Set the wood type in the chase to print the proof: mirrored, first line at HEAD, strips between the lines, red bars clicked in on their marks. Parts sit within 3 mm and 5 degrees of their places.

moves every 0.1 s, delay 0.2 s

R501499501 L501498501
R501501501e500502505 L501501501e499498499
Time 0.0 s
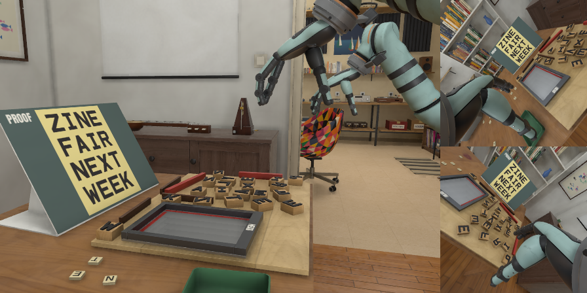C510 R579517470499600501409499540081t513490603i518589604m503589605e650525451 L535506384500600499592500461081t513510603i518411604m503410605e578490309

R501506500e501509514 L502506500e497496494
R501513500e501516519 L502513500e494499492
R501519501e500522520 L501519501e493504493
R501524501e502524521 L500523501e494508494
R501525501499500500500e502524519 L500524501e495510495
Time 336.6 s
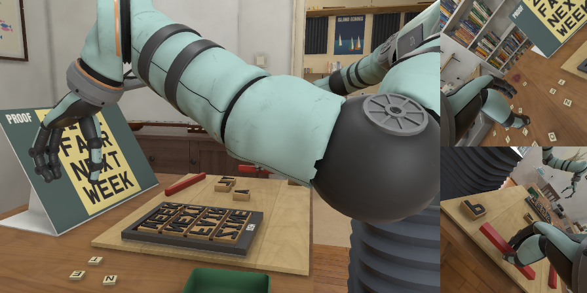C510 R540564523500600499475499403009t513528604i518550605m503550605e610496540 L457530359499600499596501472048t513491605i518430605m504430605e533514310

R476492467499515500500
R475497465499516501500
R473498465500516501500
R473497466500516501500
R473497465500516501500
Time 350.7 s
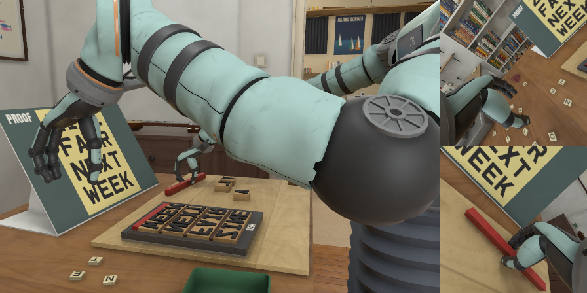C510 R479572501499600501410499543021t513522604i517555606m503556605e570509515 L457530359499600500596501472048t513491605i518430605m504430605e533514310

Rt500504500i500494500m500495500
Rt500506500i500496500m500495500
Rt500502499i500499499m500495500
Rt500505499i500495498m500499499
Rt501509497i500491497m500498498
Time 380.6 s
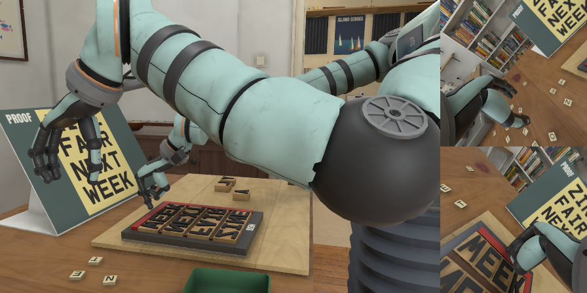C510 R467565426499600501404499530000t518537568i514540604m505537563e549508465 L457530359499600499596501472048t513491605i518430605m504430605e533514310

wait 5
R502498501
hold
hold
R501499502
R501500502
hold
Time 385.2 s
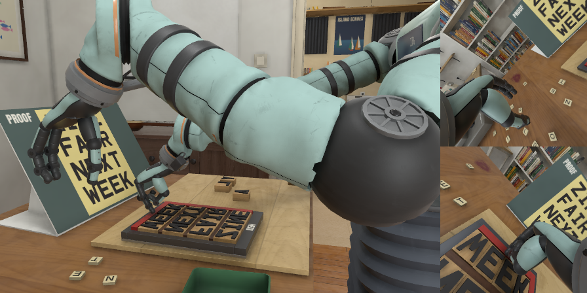C510 R467567426499600500404498530000t518537568i516532600m505537563e550509464 L457530359499600500596501472048t513491605i518430605m504430605e533514310

R502496501
R502496501
R502496500
R502495500i500501500
hold
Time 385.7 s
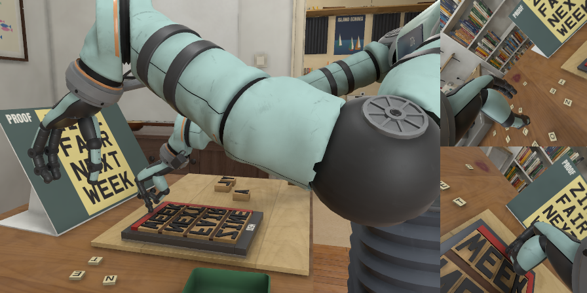C510 R467566427498600501404498530000t518537568i515538604m505537563e550508465 L457530359499600500596501472048t513491605i518430605m504430605e533514310

Ri500501500
Ri499500500
hold
Ri500501501
Ri500502501
Ri500502501
Ri499502501
R502498501500500501500
R503499500502500506500
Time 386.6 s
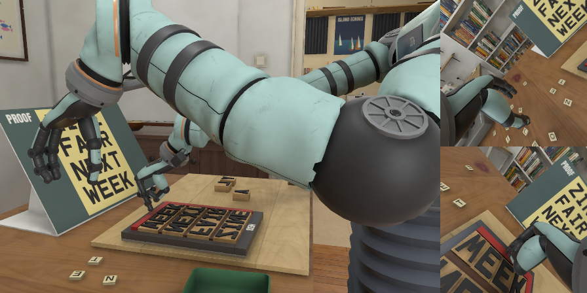C510 R467565426498600501404498530000t518537568i515539604m505537563e549508465 L457530359499600500596501472048t513491605i518430605m504430605e533514310

R503499500504500511500
R504499501504500513500
R504501501504500514500
R504501500504500514500
R504502500503500513500
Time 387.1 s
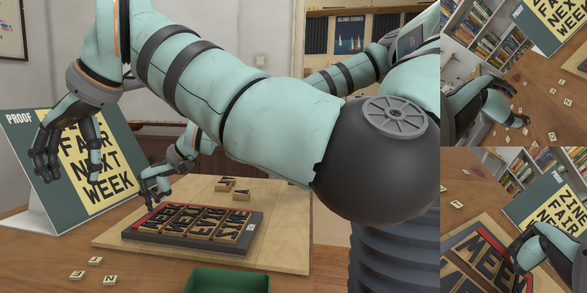C510 R467565426485599505406484529000t518537568i515539604m505537563e551511469 L457530359499600500596501472048t513491605i518430605m504430605e533514310

R503501500502500508500
R502499500
hold
hold
hold
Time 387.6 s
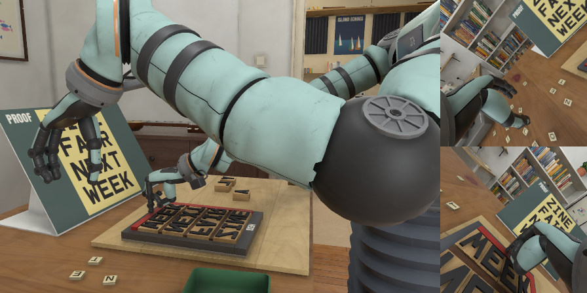C510 R468566426468594510410466528000t518537568i515539604m505537563e553515471 L457530359499600500596501472048t513491605i518430605m504430605e533514310

R501499501
R501500501
R502500500
R502501500
R501501501
R501501501
hold
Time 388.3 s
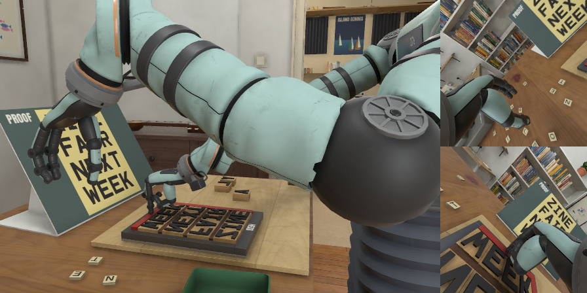C510 R468567426468594510410466528000t518537568i515539604m505537563e553515470 L457530359499600500596501472048t513491605i518430605m504430605e533514310

Ri500502501
hold
hold
R501500501
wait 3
R501499501
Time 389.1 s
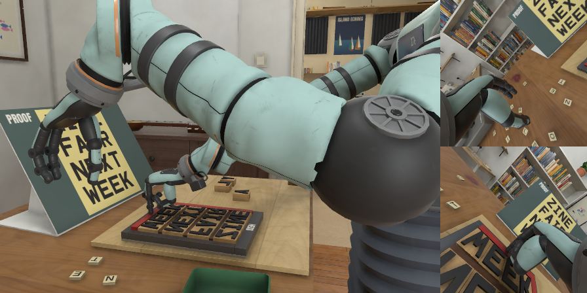C510 R468567426467594510410466528000t518537568i515540604m505537563e553516470 L457530359499600500596501472048t513491605i518430605m504430605e533514310

Ri499502501
R501498501
hold
R501497501
R502496501
R502496501i500501500
R501496501i500501500
R501495501i500501500
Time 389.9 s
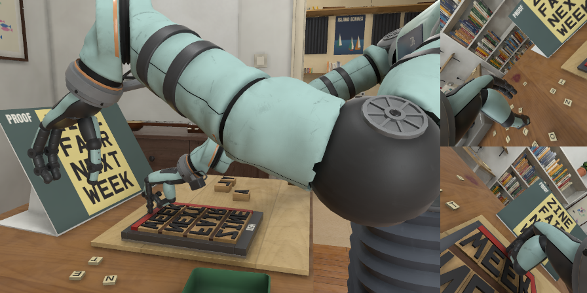C510 R468567426468594510410466528000t518537568i514540605m505537563e553515470 L457530359499600500596501472048t513491605i518430605m504430605e533514310

hold
R502497500i500501500
hold
Ri500501500
R501498501i500501500
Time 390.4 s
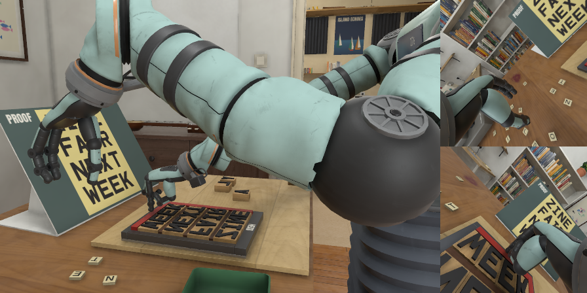C510 R468566426468594510410466528000t518537568i515538604m505537563e553515471 L457530359499600500596501472048t513491605i518430605m504430605e533514310

Ri500501500
Ri500501500
Ri500501500
hold
R502497500i500501500
R502490500
R502481501
R503472502500499499500
R504467504499499498500e495488513
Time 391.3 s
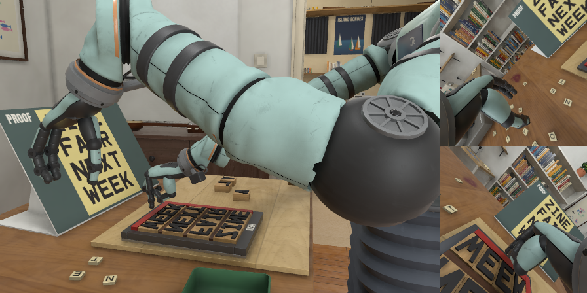C510 R468563426468594510410466528000t518536568i515537603m505537563e553515471 L457530359499600500596501472048t513491605i518430605m504430605e533514310

R509469514499498497500
R515474526499497497500
R520482535499497496500
R522490540499498496500e514497542
R522493541499498496500
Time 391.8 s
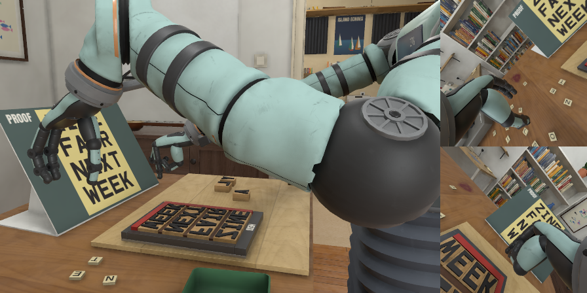C510 R473548434471596507408470525000t518536568i515537603m505537563e553511484 L457530359499600500596501472048t513491605i518430605m504430605e533514310

R523493540499497496500
R523493539500497495500
R523493539500498495500e520489536
R523492539499498496500
R523492540499497496500
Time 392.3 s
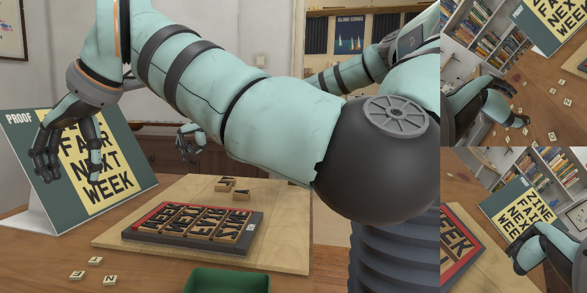C510 R485544456478597505405478520000t518536568i515537603m505537563e563509507 L457530359499600500596501472048t513491605i518430605m504430605e533514310

R523492540499497495500
R523492540499498495500
R522492540500498495500
R523493541500497495500
R523493540499497496500e532478523
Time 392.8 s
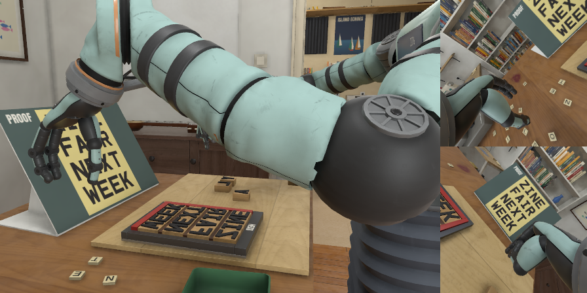C510 R497540477485599502402485516000t518536568i515537603m505537563e578502526 L457530359499600500596501472048t513491605i518430605m504430605e533514310

R522493538499498496500
R520492536500498496500
R520492534500497496500
R519494530499498496500
R517494527500498497500
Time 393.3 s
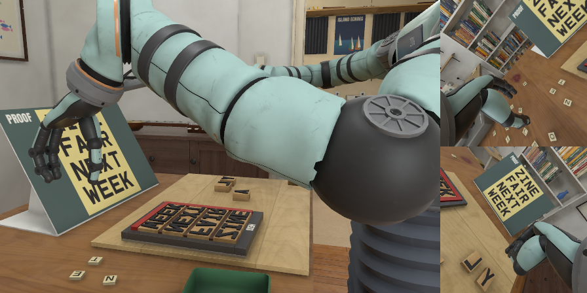C510 R509537498492600501401492510000t518536568i515537603m505537563e596491538 L457530359499600500596501472048t513491605i518430605m504430605e533514310

R514495524500498497500
R512496520
R510496516500499498500
R508496512
R504497506
